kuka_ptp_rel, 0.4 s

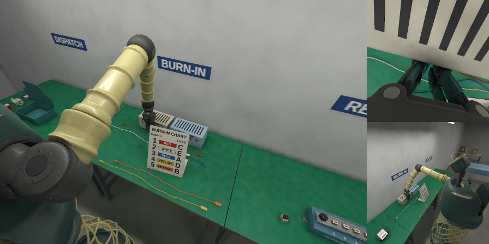R joints 110 10 10 88 -29 -27 39, 784 -231 67, -2 0 -100, -32 -95 0, 15. Torso joints 826. Base. Camera -126 -536 945, 76 4 -65, 10 -99 5

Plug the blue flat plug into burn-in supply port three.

PTP_REL {A1 0.03, A2 -0.12, A3 -0.14, A4 0.11, A5 -0.04, A6 0.38, A7 0.16}
GRIP(26.1)
